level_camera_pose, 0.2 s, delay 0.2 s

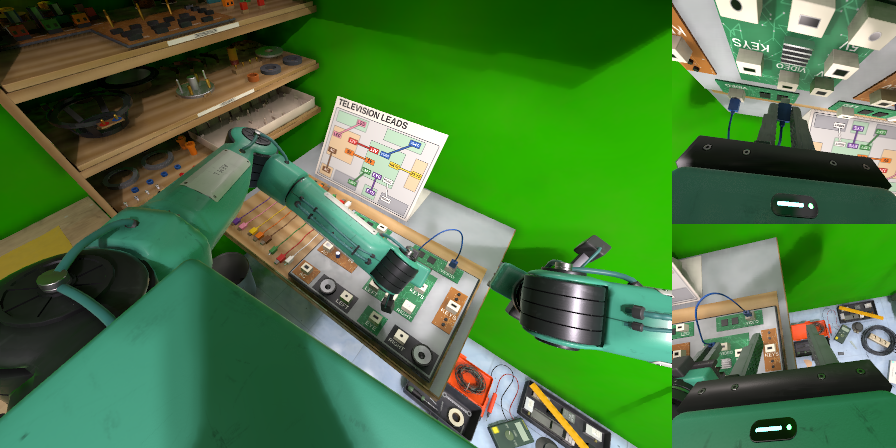R 338 455 228, 40 77 50, 79 0 -62, 58. L 198 606 375, 42 74 53, -79 0 62, 17. Base. Head 32 50. Camera 705, 0 77 64, 100 0 0
R584614307540577550579500438058 L549652344542574553421500562017 B500500500 E500500

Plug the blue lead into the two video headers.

R585614307539577550579500438055 L549654344542573554421500562000
